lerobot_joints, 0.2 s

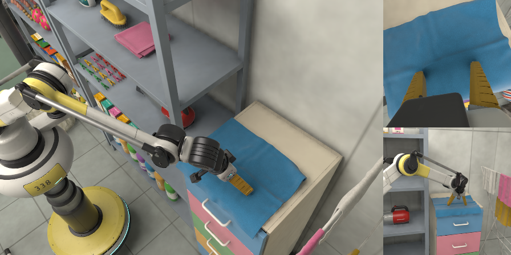R joints -30 59 114 21 75 -55, 682 481 1027, 6 43 -90, 99 -13 0, 111. Torso joints 215. Camera 1016 84 1927, -51 37 -78, 67 74 -8
{"j1.pos": -30.2, "j2.pos": 59.2, "j3.pos": 114.4, "j4.pos": 20.6, "j5.pos": 74.7, "j6.pos": -54.9, "grip.pos": 100, "t1.pos": 215.3}

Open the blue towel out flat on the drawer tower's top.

{"j1.pos": -30.1, "j2.pos": 58.3, "j3.pos": 115.4, "j4.pos": 20.0, "j5.pos": 74.9, "j6.pos": -55.0, "grip.pos": 100, "t1.pos": 215.3}
